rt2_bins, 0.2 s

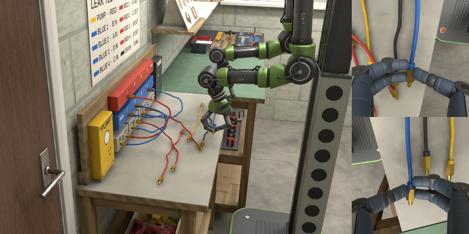R 343 -171 895, 16 1 -99, 99 -2 16, 5, tips 0 -10 126, 12 11 130, -12 12 130. L 334 189 898, 17 -1 -99, -99 0 -17, 5, tips 0 11 126, 12 -10 130, -12 -12 130. Base. Camera 192 1701 1614, 18 -90 -40, -98 -20 2

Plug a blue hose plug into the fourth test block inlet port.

0 128 128 128 128 128 128 255 128 128 128 128 128 128 128 128 128 128 128 127 128 128 128 255 128 128 128 128 128 128 128 128 128 128 128 128
